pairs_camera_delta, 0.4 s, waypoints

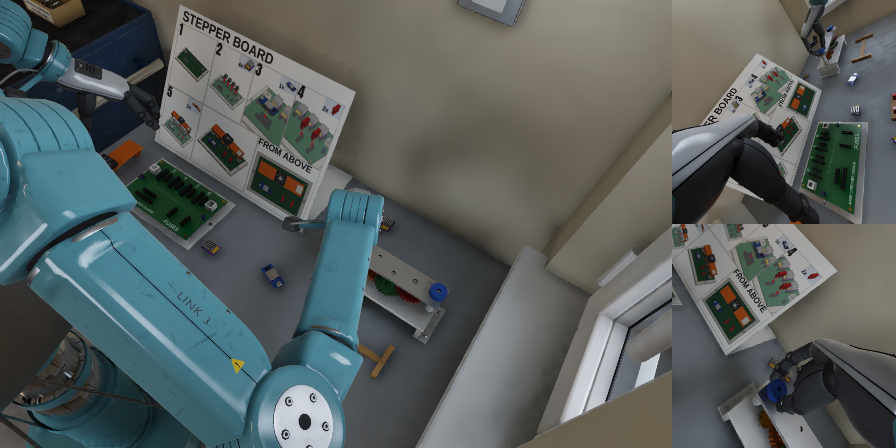R 23 20 810, -7 58 81, 27 -77 57, 3, tips 2 35 124, 29 60 125, 7 44 70. L -389 -174 835, -7 58 81, -95 22 -24, 96, tips 15 12 123, 21 -106 124, 4 -106 125. Base. Camera 786, 7 -58 -81

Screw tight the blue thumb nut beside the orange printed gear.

R: position x=+0 y=+0 z=+0 grip=-3 thumb thumb_x=+13 thumb_y=+3 thumb_z=-2 index index_x=-10 index_y=-4 index_z=-3 middle middle_x=+0 middle_y=+0 middle_z=-1 | L: position x=+0 y=+0 z=+0 | base forward=+0 left=+0 turn_left=+0.0
